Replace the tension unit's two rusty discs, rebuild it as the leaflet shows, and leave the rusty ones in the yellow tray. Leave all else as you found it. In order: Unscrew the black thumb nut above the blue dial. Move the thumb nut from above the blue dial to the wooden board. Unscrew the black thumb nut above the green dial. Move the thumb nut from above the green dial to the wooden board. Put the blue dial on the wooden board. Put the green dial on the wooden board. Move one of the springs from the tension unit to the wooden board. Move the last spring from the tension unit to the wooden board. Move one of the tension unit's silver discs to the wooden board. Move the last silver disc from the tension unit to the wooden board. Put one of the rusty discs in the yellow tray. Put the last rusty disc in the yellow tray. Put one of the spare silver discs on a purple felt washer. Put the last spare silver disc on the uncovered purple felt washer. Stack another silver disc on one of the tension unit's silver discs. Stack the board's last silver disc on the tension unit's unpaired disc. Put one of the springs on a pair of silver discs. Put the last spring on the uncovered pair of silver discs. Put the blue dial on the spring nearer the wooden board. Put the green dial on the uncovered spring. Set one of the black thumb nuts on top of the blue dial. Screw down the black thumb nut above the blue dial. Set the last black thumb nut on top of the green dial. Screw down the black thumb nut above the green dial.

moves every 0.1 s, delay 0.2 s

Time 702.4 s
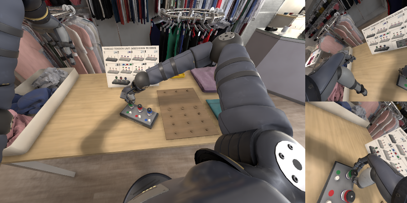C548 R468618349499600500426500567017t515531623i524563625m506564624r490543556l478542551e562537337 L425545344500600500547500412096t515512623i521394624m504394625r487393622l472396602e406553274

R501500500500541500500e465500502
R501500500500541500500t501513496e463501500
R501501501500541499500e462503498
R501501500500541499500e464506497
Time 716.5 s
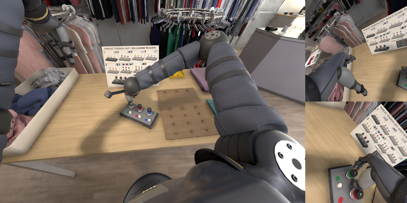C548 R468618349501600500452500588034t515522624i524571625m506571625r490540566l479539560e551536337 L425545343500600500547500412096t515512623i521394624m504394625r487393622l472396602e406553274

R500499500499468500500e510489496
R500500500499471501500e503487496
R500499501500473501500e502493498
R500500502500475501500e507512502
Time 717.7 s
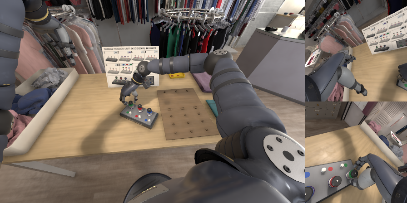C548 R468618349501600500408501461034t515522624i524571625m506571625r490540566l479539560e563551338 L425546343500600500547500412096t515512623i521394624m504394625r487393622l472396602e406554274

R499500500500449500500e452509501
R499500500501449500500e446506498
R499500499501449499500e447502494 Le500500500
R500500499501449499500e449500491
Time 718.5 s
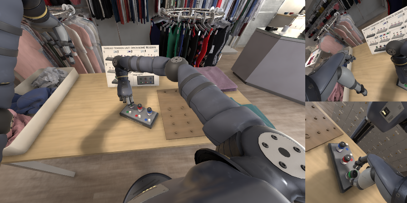C548 R468617349499600499535499406034t515522624i524571625m506571625r490540566l479539560e525557336 L425545343500600500547500412096t515512623i521394624m504394625r487393622l472396602e406553274

R500500501502472499500
R500500502501484499500
R500500501501494499500
hold
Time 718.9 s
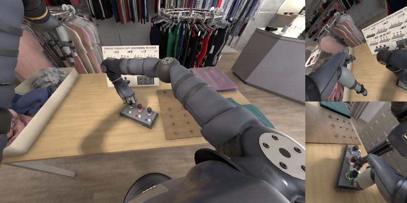C548 R468618349499600499576500436034t515522624i524571625m506571625r490540566l479539560e517556333 L425545343500600500547500412096t515512623i521394624m504394625r487393622l472396602e406553274

Rt500501500
R500499500500500500500t500505500i500496500m500496500
hold
R500500500t500501500i500499500m500499500
Rt500505499i500499500m500498500
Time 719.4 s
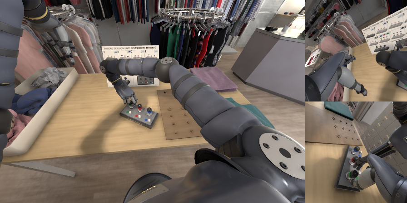C548 R468617349500600500578500438032t515524624i524570625m506571625r490540566l479539560e516555333 L425545343500600500547500412096t515512623i521394624m504394625r487393622l472396602e406553274

Rt499500500i500501500m500501500
Rt500506499i499497500m500497500r500500499l500500499
Rt501510497i499495499m500496498r500500497l500500497
Rt501515496i499493499m500493498
Rt501515496i500495499r500500497l501500497
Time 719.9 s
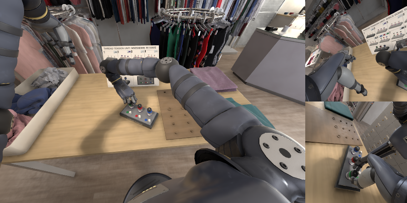C548 R468618349500600500578500438024t515528624i523567625m506567625r490540565l479539559e516555333 L425545343500600500547500412096t515512623i521394624m504394625r487393622l472396602e406553274

Rt501515496i500495499m499495499r500500497
Rm499494499r500500497l501501498
Rt501515496r500500497l500500498
R501500499m500494498r500500497l500500498
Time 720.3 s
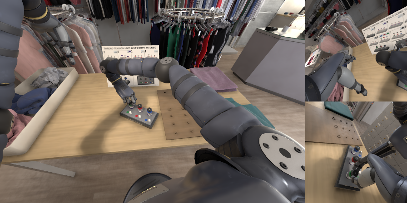C548 R468618349500600500578500438018t515530624i523563624m506564624r490540561l479539555e516555333 L425545343500600500547500412096t515512623i521394624m504394625r487393622l472396602e406553274

Rl500500498
Rr500501498l500501498
Rm500495498
Rl500501499
R501500499500504500500r499501499
R501500499500511500500e503499502
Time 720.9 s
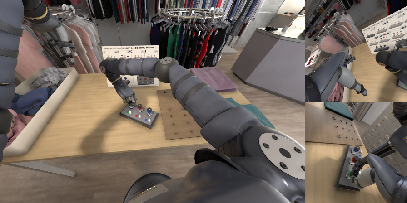C548 R468618350500600500578500438018t515530624i523562624m506563624r490541557l479541552e516555333 L425545343500600500547500412096t515512623i521394624m504394625r487393622l472396602e406553274

R501501498500520500500e507500503
R501501498500529500500r500502499l500501499e512504505
R501500499500535500500e519506507
R501501499500539500500e525504509
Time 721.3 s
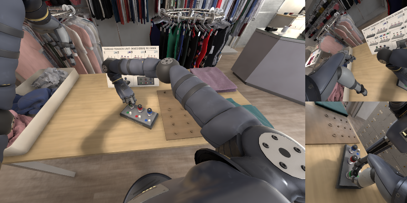C548 R468619349500600500567500425018t515530624i524562624m506564624r490541557l478541551e517556333 L425546343500600500547500412096t515512623i521394624m504394625r487393622l472396602e406554274

R500501499500541500500e531503509
R500501499499541501500e537502509
R500501499499541501500e541501508
R499501499500541500500e542500506
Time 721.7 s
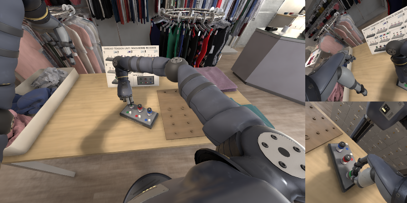C548 R468618350501600501516501401018t515531624i524562624m506564624r490543556l478542551e527558337 L425546343500600500547500412096t515512623i521394624m504394625r487393622l472396602e406554274

R499501499500541500500e543498504
R499500499500542501500t502514496e543496502
R500500500500542501500e541494500
R500500500500541501500e537490498
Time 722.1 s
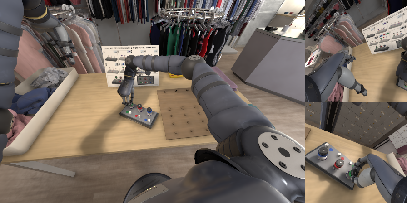C548 R468617349501600500455501411018t515531624i524563624m506564624r490543556l478542551e544556340 L425545343500600500547500412096t515512623i521394624m504394625r487393622l472396602e406553274

R500500500500540501500e533486496
R500500499500541501500e526481495
R500500500500538500500t501513496i499496499e518477495
R500500500500533500500e506470495
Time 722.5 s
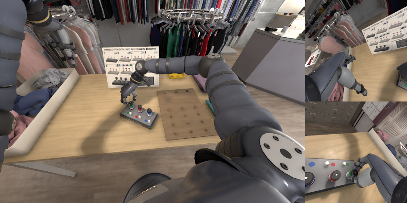C548 R468619349500600500411501454017t516531624i524563625m506564624r490543556l478542551e560554339 L425547343500600500547500412096t515512623i521394624m504394625r487393622l472396602e405555274

R500500500500530500500t501512496e496462494
R500500500500528500500e491464494
R500500500499525500500e492477496
R500501500499524500500t501513496i499495498m500493497e498495499
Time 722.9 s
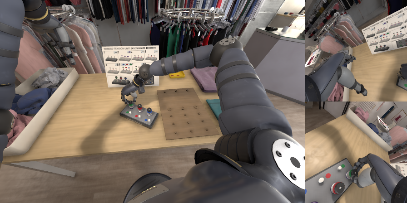C548 R468618349501600500400500505017t516532624i523563625m506565625r490543556l478542551e564539337 L425545344500600500547500412096t515512623i521394624m504394625r487393622l472396602e406553274

R500501500500526500500t501515495i499493498m500491497e501507502
R500500500500531500500
R500500500500535500500
R500500501501538500500t501514496
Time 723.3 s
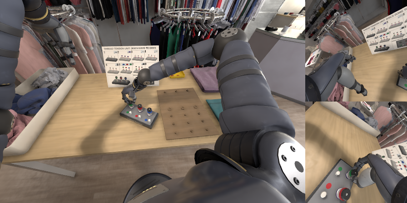C548 R468618349500600500409500542017t516532624i523563624m507565624r490543556l478542551e563535336 L425546343500600500547500412096t515512623i521394624m504394625r487393622l472396602e406554274

R500500501500540500500e475502503
R500501501500541500500e468499502
R500501501500541500500e464500501
R501501501500541499500e463502500
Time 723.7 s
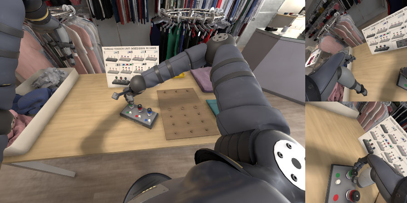C548 R468618349500600500446500584017t516532624i524563625m507564625r490543556l478542551e556538337 L425546343500600500547500412096t515512623i521394624m504394625r487393622l472396602e406554274

R501501501500541499500t500514496i499496499m499493498e463504499
R501501500500541499500t500513496m499494498e465506498
R501501500500540500500t500512496e467508497
R501501500500538500500t500511497i499497499m500495498e472509496
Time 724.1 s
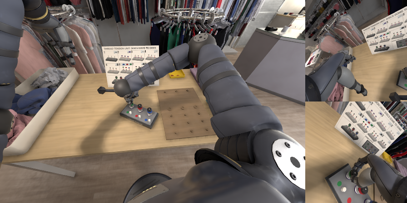C548 R468618349500600500505500600017t516531624i524563625m507564624r490543556l478542551e540538337 L425545343500600500547500412096t515512623i521394624m504394625r487393622l472396602e406554274

R501501500500535499500e476510496
R501501500499527499500e482509497
R501501500499518500500t499512497i499496499m500494498
R501501500500509500500
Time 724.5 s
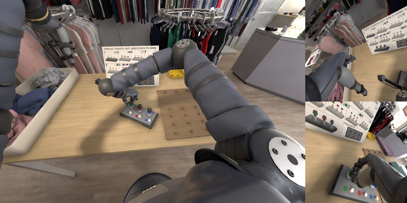C548 R468618349500600501560500580018t516531624i523563625m506564625r490543556l478542551e528543336 L425546343500600500547500412096t515512623i521394624m504394625r487393622l472396602e406554274

Rt499513496
R501501500500500500500
hold
Rt499509497i500497499m500496498
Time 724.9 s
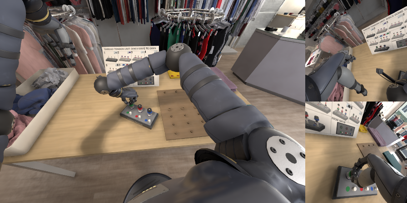C548 R468619349500600500573500569018t516530624i523563625m507564625r490543556l478542551e524545335 L425546343500600500547500412096t515512623i521394624m504394625r487393622l472396602e406554274

Rt500503500i500499500m500499500
Rt500499500i500501500m500501500
Rt500498500i500503500m500502500
Rt500497500i500504500m500503500
Rt500497500i500504500m500505500
Rt499494500i500504501r500498504l500498504
Rt499496500i500504501m500503501r500499504l500499503
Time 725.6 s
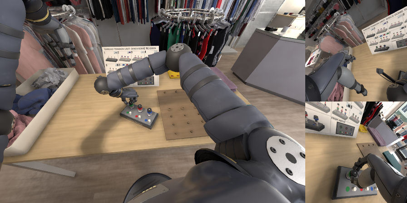C548 R468619349500600500573500569023t516527624i523566625m507566625r490543556l478542551e524545335 L425546343500600500547500412096t515512623i521394624m504394625r487393622l472396602e406554274

Rm500502501r500498506l501498506
Rr500500504l500500503
Rr500500503l500500503
Rr500500502l500500502
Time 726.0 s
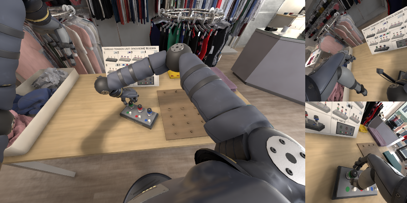C548 R468619349500600500572500569033t515523624i523570626m507571625r490541560l478540555e524545335 L425546343500600500547500412096t515512623i521394624m504394625r487393622l472396602e406554274

R500500499500499500500r500500502
R500499500500491500500r500500502
R501499500500482500500l500500501
R501500500500471500500r500499501
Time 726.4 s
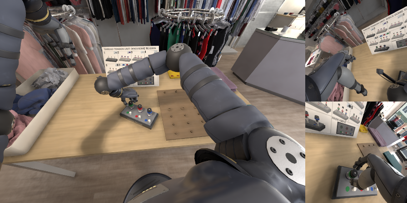C548 R468619349500600500571500571033t515522624i523571626m507571626r490541564l478540558e525545335 L425546343500600500547500412096t515512623i521394624m504394625r487393622l472396602e406554274

R501500501500461500500r500499501l501499501e527488504
R501500501500455500500e535487504
R501499500500451501500e541491503
R500499499500450501500e545495502
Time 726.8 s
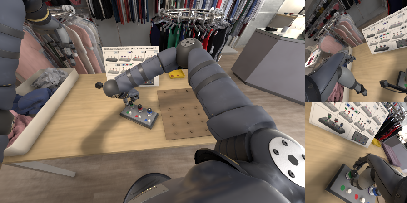C548 R468619350500600500528500596033t515522624i523571626m507571626r490540566l479539559e533541337 L425546343500600500547500412096t515512623i521394624m504394625r487393622l472396602e406554274

R500500499500450500500e545498500
R500500500500450500500e543499498
R500500500499451501500e537498497
R500499500499459501500e524492496
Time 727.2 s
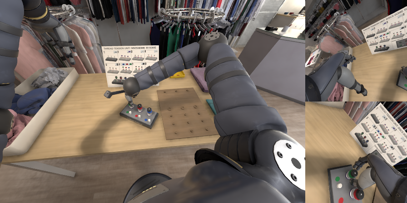C548 R468618349501600500454500589034t515522624i523571626m507571626r490540566l479539559e551537338 L425545343500600500547500412096t515512623i521394624m504394625r487393622l472396602e406553274

R501500500500467501500e511489496
R500500500500471500500e505490496
R500499501500473500500
R500499501500474501500e507509501
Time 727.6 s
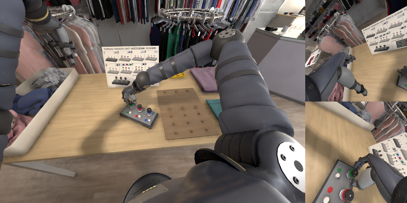C548 R468619349501600500412500547034t515522624i523571626m507571626r490540566l479539559e561535336 L425546343500600500547500412096t515512623i521394624m504394625r487393622l472396602e406554274

R501499502500475501500e511524504
R501501500500475500500
R501501500500473499500
R500500500500468500500
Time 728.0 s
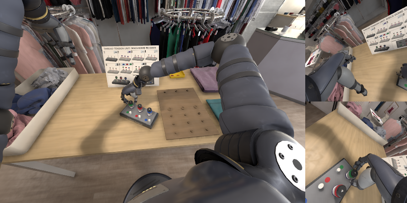C548 R468618349500600500400500510034t515522624i523571626m507571626r490540566l479539559e564538336 L425545343500600500547500412096t515512623i521394624m504394625r487393622l472396602e406553274

R500499499500464501500
R500500499500460500500e480521505
R499501500500454500500e467516505
R498500500500450500500e456513504
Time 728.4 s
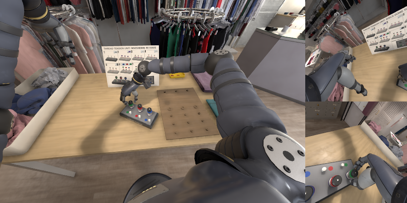C548 R468618349500600500408500461034t515522624i523571626m507571626r490540566l479539559e564551338 L425545343500600500547500412096t515512623i521394624m504394625r487393622l472396602e406553274

R499500500500449500500e450509501
R499499500501449499500e447505498
R500500500501449499500e447502494
R500500500501449499500e448500491
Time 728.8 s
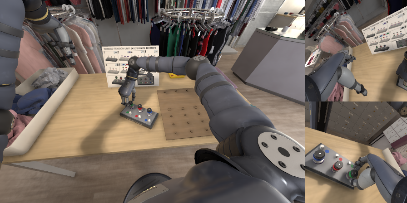C548 R468619349499600500460499408034t515522624i523571626m507571626r490540566l479539559e547558339 L425546343500600500547500412096t515512623i521394624m504394625r487393622l472396602e406554274

R499499501501449499500e453497489 Le501500501
R499500501501451499500e460496488
R500500501501454499500e469494490
R501500501502462499500
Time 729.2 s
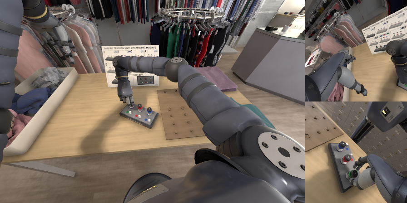C548 R468617349499600499535499406034t515522624i523571626m507571626r490540566l479539559e525557336 L425545343500600500547500412096t515512623i521394624m504394625r487393622l472396602e406553274

R500499501502472499500
R500500501502483499500
hold
hold
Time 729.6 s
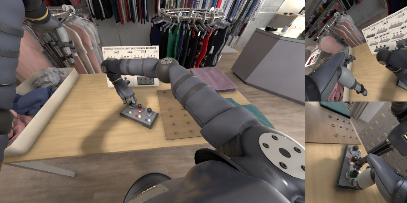C548 R468618349500600499576500436034t515522624i523571626m507571626r490540566l479539559e516556333 L425546343500600500547500412096t515512623i521394624m504394625r487393622l472396602e406554274

R500499500500500500500t500501500i500498500m500499500
Rt500502500
R500500500t500508499i500495499m499496499r500500499l500500499
Rt500502499i500498499m500498499r500501500l499500500
Rt500508499i500495499m500495499r500500498l500500499
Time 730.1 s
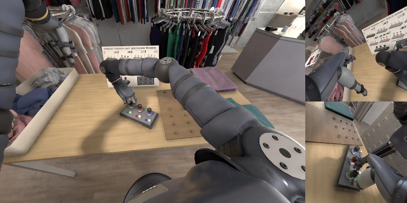C548 R468618349500600500578500438032t515523624i523569626m507570626r490540566l479539559e515555333 L425546343500600500547500412096t515512623i521394624m504394625r487393622l472396602e406554274

Rt501512497i499493499m500493498r500500497l501500497
Rt501515496i499492498m499493498r500500497
Rt500497501i501503501m500502501r500500502l500500502
Rt499496501
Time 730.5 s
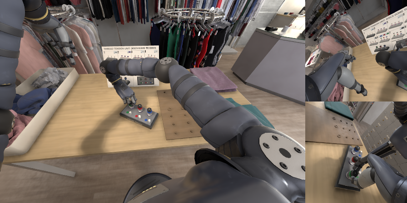C548 R468618350500600500578500438020t515529624i523564625m506565624r490540564l479539558e515555333 L425546343500600500547500412096t515512623i521394624m504394625r487393622l472396602e406554274

Rt500503499i500499500m500499500r500500502l500500502
Rt501512497i499494498m500495498r500500497l500501498
Rt501517495i499491497m500492497r500500497l501500497
Ri499494498m500494498r500500497l501500497
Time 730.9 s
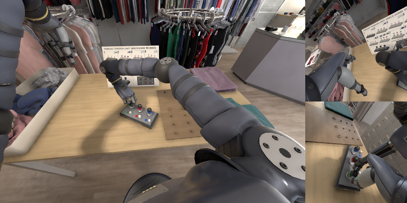C548 R468618349500600500578500438023t515527624i524565625m506566625r490540566l479539559e515555333 L425546343500600500547500412096t515512623i521394624m504394625r487393622l472396602e406554274

Ri499494499r500500497l501500498
Rl500500498
Rr500500497l500500498
Rl500500498
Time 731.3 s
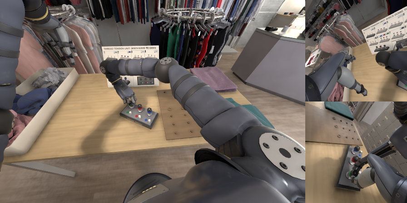C548 R468618349500600500578500438018t516530624i523563624m506563624r490540562l479539556e515555333 L425546343500600500547500412096t515512623i521394624m504394625r487393622l472396602e406554274

Rr500501497l500501498
hold
hold
R501500499500505500500r499501499l500501499
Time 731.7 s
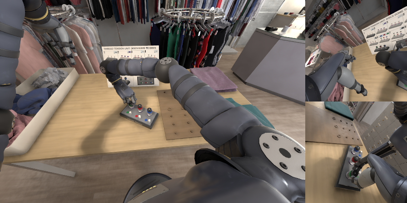C548 R468618349500600500578500438018t516530624i523562625m506563624r490541558l479540553e515555333 L425546343500600500547500412096t515512623i521394624m504394625r487393622l472396602e406554274

R501500499500511500500
R501500499500520500500
R501501499500530500500r500501499l500501499e512503505
R500501499500536500500
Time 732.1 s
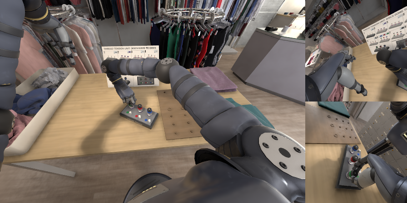C548 R468618349500600500570500429018t515530624i523562625m506563624r490542557l478541552e516556333 L425546343500600500547500412096t515512623i521394624m504394625r487393622l472396602e406554274

R500501500500540500500
R500501500500542501500e533503511
R500500500500542501500e539500510 Le499499499
R500500500500542500500e541500508
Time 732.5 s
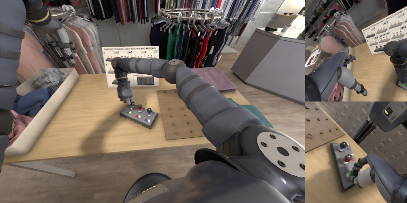C548 R468619350500600500522500402018t515530624i523562625m506563624r490542556l478542551e523558336 L425546343500600500547500412096t515512623i521394624m504394625r487393622l472396602e406554274

R500501500500542500500e543498506
R500500500500542501500e545497504
R500500500500541501500t502516496i499493498m499493498r500501499e543496502
R500500501500541501500e540493499
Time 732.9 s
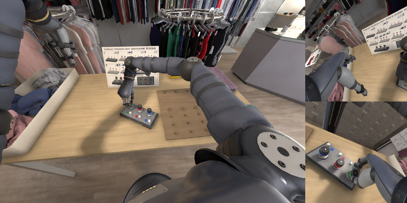C548 R468619349501600500459500409015t515532623i523562625m506563624r490542556l478542551e540558339 L425546344500600500547500412096t515512623i521394624m504394625r487393622l472396602e405553274

R500500500500542500500t501512496e537489497
R499500500500542500500t500507498i500497499m500496499e531486496
R499499500500542501500t499500500i500500501m501500500e524479495
R499499500500538501500t500497501i500502501m501502501r500499503l501499502e515474495
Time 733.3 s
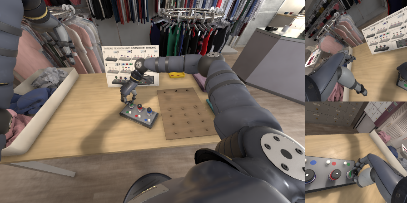C548 R468618349501600500413501451010t516535623i523560624m505561624r490543555l478542551e558554339 L425545343500600500547500412096t515512623i521394624m504394625r487393622l472396602e405553274

R498500501500532501500r500498504l501498503e503469495
R499501501500528500500t501498501r500498505l501498504e494463495
R500501500500526500500m500501501r500499504l500499503e491468495
R501501499500525500500t501499500r500499504l500500503e494483497
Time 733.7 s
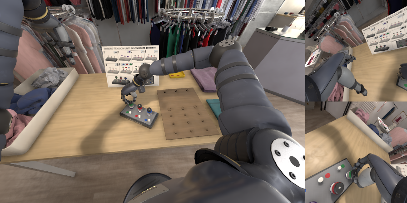C548 R468618350500600500400500503016t515532624i524563626m506562624r490542559l479540553e565542337 L425545343500600500547500412096t515512623i521394624m504394625r487393622l472396602e406553274

R501501499499525500500t500499500e500502500
R500502500499527499500t500501500m500499500r500500502l501500502e503517504
R500501501500533499500e501525506
R500500502501540500500r500500501e491519505
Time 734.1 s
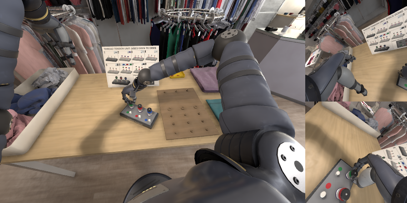C548 R468618349500600500408500540018t515530624i524562626m507564625r490540563l478540557e563535336 L425546344500600500547500412096t515512623i521394624m504394625r487393622l472396602e406553274

R500500501501542500500e479509504
R500499500500542500500e471502504
R499499500500542500500m500499500e465500503
R499500500500542500500e462501502
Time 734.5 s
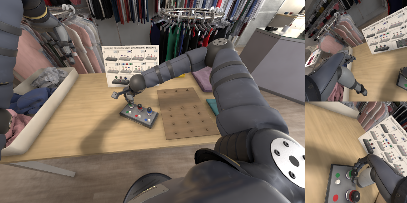C548 R468618349500600500446500584018t515530625i524563626m507564625r490540564l479540558e559542338 L425545343500600500547500412096t515512623i521394624m504394625r487393622l472396602e406553274

R500500499500542500500e461504500
R500500499500542499500e462505498
R500501499500542499500e462502495
R500500500500541500500e465502494
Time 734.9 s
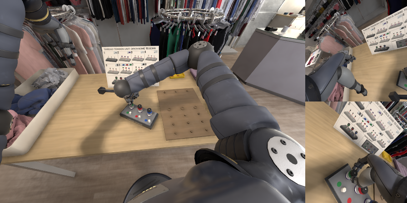C548 R468619349499600500507500600019t514529625i524563626m507563626r490540564l479540558e544544339 L425546343500600500547500412096t515512623i521394624m504394625r487393622l472396602e405553274

R500500500500539500500e471507495
R499501500499535500500e474508495
R499501500499527500500e480501495
R499500500499518500500e486495495
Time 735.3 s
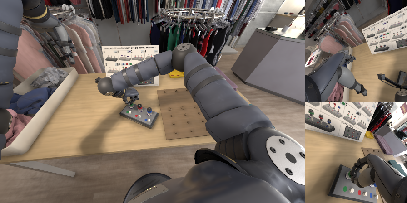C548 R468618349500600501563500578019t514529625i524563626m507563626r490540564l479540558e530545337 L425545343500600500547500412096t515512623i521394624m504394625r487393622l472396602e406553274

R499500500500509500500
hold
R500500500
R500500500499500500500
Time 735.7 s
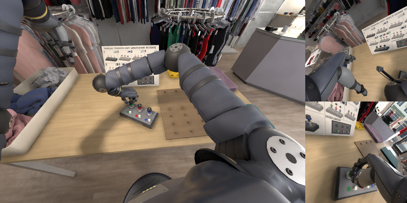C548 R468618349500600501579500561019t513529625i524563626m507563626r490540564l479540558e523545335 L425545343500600500547500412096t515512623i521394624m504394625r487393622l472396602e406553274

hold
R500500500500501500500
R500500500500504500500
R500500500500508500500
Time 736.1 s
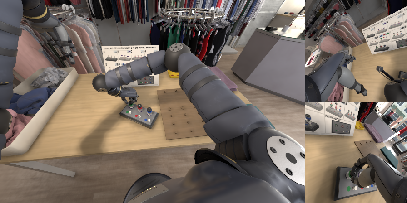C548 R468618349500600500579500561019t513529625i524563626m507563626r490540564l479540558e523545335 L425545343500600500547500412096t515512623i521394624m504394625r487393622l472396602e406553274

R500500500500509500500
R500500500500508500500
R500500500500505500500
hold
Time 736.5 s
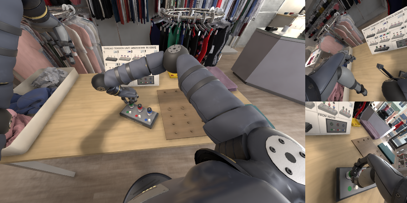C548 R468618349500600500585500552019t513529625i524563626m507563626r490540564l479540558e522546335 L425545343500600500547500412096t515512623i521394624m504394625r487393622l472396602e406553274

hold
hold
hold
hold
